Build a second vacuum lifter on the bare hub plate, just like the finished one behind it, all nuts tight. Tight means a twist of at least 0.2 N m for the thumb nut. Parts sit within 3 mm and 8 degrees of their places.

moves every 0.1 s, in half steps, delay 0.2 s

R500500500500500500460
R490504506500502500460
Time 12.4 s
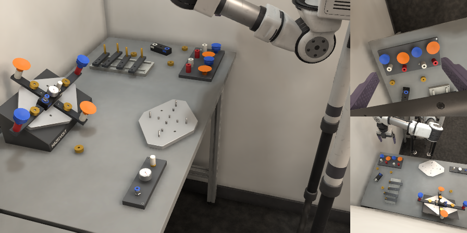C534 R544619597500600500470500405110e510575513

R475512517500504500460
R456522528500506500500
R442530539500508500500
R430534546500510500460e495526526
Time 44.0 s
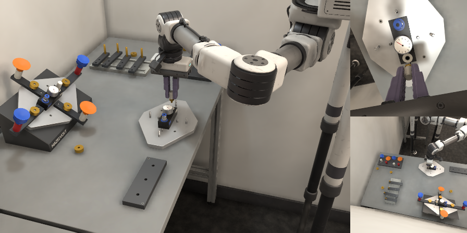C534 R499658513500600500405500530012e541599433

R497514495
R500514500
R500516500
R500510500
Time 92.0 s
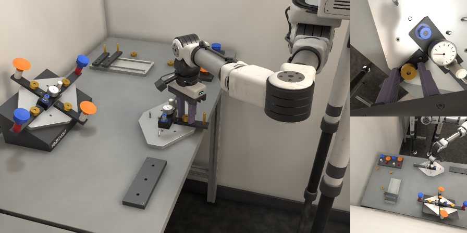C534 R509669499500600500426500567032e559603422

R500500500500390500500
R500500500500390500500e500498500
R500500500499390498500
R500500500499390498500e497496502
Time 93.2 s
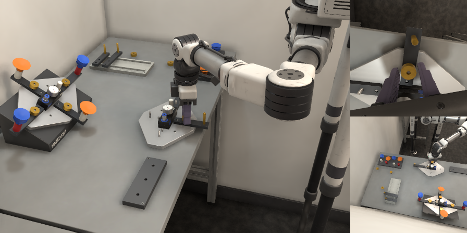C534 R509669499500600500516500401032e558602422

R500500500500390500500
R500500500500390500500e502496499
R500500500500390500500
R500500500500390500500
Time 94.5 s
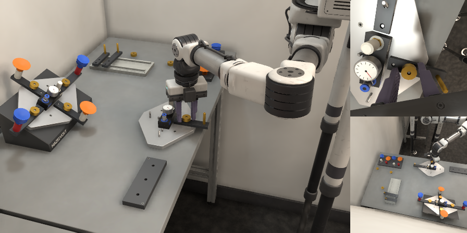C534 R509669499500600500598500522032e558601423

hold
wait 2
R500500500500546500500
R500500500500590500500
R500500500500608500500e498498501
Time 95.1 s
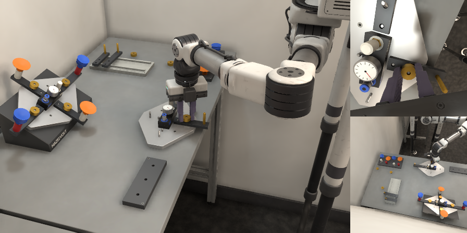C534 R509669499500600500598500518023e558601423

R500500500500610500500
R500500500500610500500
R500500500500610500500e498502501
R500500500500610500500
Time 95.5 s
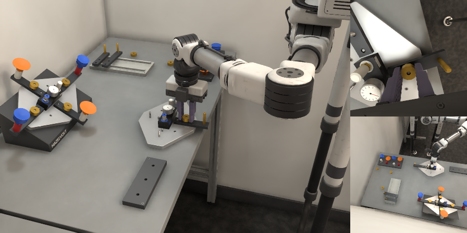C534 R509669499500600500581500442023e558602423

R500500500500610500500e500496500
R500500500500610500500
R500500500502610499500e500502500
R500500500502610499500
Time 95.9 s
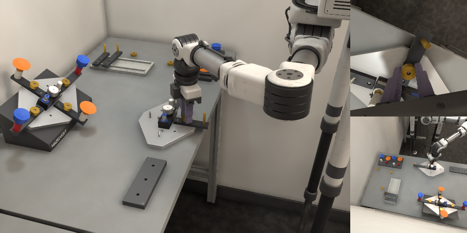C534 R509669499500600500523499403023e558602423

R500500500501610502500e501500502
R498500501501610502500
R500500500502612499500e502498499
R500500500502612499500
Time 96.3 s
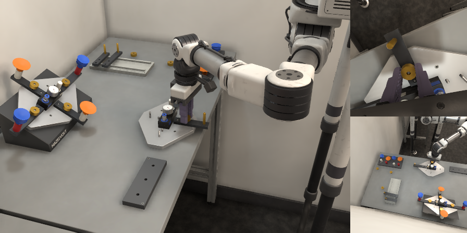C534 R509669499500600499444500417023e558602423

R500500500500610500500
R500500500500610500500e500500500
R500500500502610499500
R500500500502610499500e502500499
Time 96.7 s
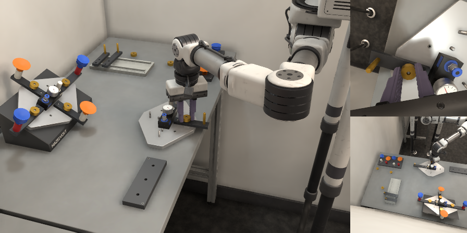C534 R509669499500600499401500485023e558603423

R500500500502610499500
R500500500500610500500e500500500
R500500500500610500500
R500500500502610499500e502498499
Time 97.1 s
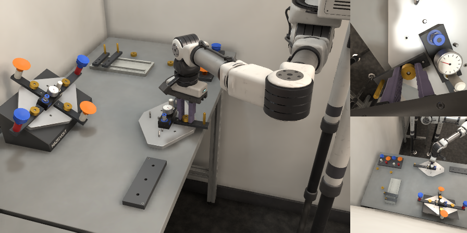C534 R509669499500600500422500562023e558603423

R500500500502610499500
R500500500500610500500
R500500500501610502500e503502498
R500500500503610501500
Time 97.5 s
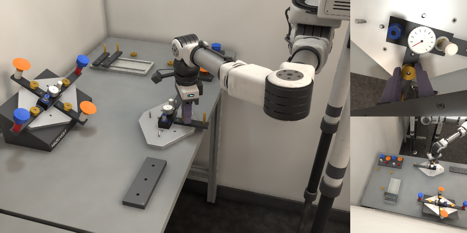C534 R509669499500600500492500600023e558603423

R500500500500604500510
R500500500500564500509e500498500
R500500500502524499500
hold
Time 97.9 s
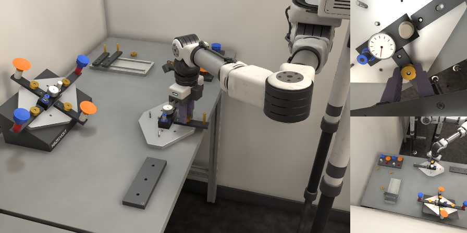C534 R509669499500600500571500571023e558603422

hold
hold
hold
hold
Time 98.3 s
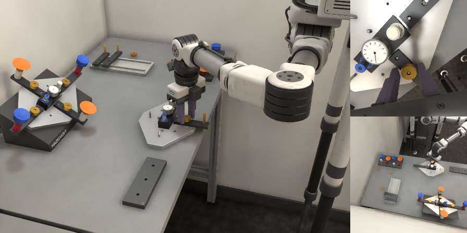C534 R509669499500600500574500567032e558603422

R500500500500454500500
R500500500500408500500e502500499
R500500500498392501500
R500500500498392501500e498496501
R500500500500392500500
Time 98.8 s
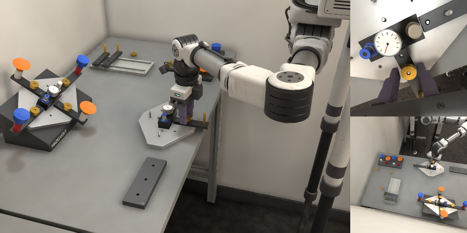C534 R509669499500600500539500592032e558603422

R500500500500390500500e500498500
R500500500500390500500
R500500500500392500500e500498500
R500500500500392500500
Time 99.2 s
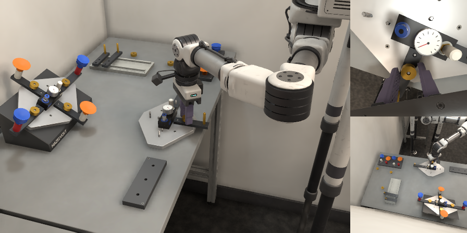C534 R509669499500600500450500587032e558603422

R500500500500392500500e500498500
R500500500500390500500
R500500500499390498500e497492502
R500500500499392498500
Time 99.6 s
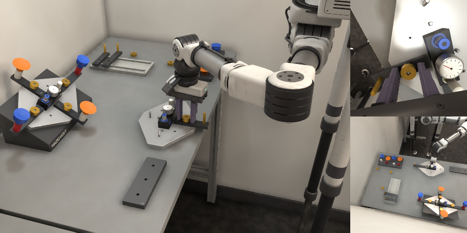C534 R509669499499600500406499534032e558603422

R500500500500392500500
R500498500500390500500e500502500
R500500500500390500500
R500500500500392500500e502494499
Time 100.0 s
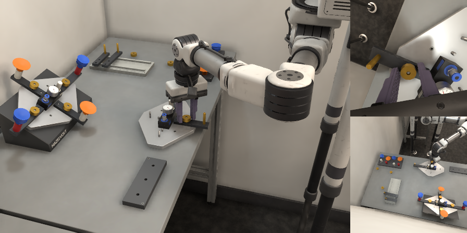C534 R509669499500600500411500454032e558603423

R500500500500400500500
R500500500500436500500
hold
R500500500500496500500
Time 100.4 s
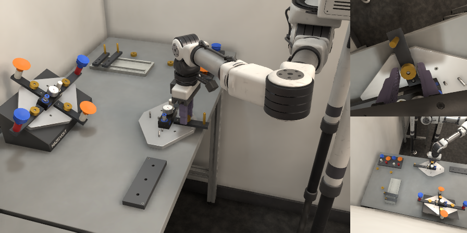C534 R509669499500600500466500406032e558602423

R500500500500500500468
hold
hold
hold
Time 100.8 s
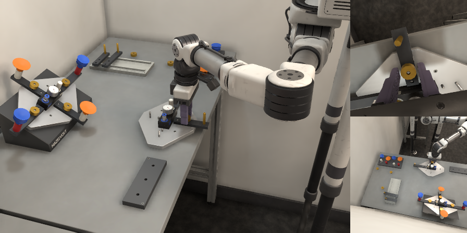C534 R509669499500600500470500405032e558602422

hold
hold
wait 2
R500500500500540500500
R500500500500578500500e500498500
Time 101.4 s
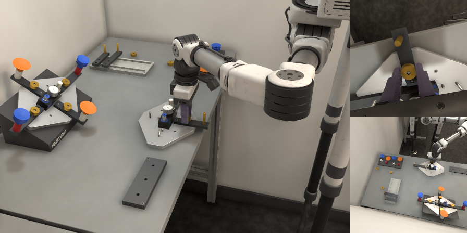C534 R509669499500600500470500405024e558602423

R500500500500594500500
R500500500500594500500
R500500500500594500500e500500500
R500500500500596500500
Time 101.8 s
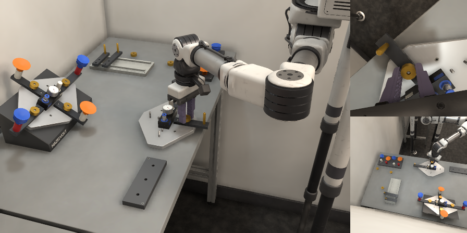C534 R509669499500600500425500434024e558602423

R500500500500596500500e500498500
R500500500500594500500
R500500500500594500500e500498500
R500500500500596500500
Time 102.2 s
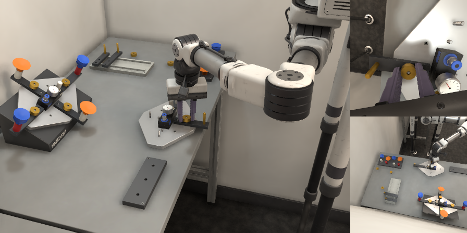C534 R509669499500600500400500508024e558603422

R500500500500596500500
R500500500500594500500e500500500
R500500500500584500500
R500500500500576500500
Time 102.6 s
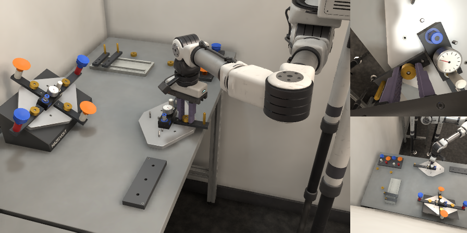C534 R509669499500600500430500571024e558603422

R500500500500572500500e502496499
R500500500502570499500
R500500500502570499500
R500500500500568500500
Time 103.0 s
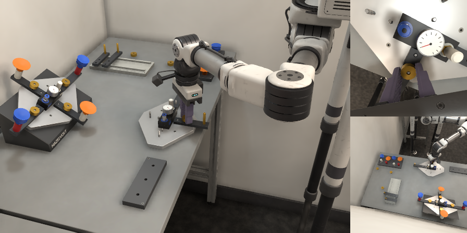C534 R509669499500600500476500597024e558603422

R500500500500544500500e498498501
hold
hold
hold
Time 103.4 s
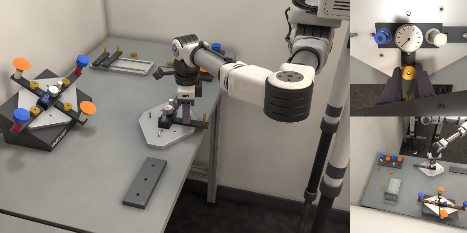C534 R509669499500600500508500600024e558603422

R500500500500500500512
hold
hold
hold
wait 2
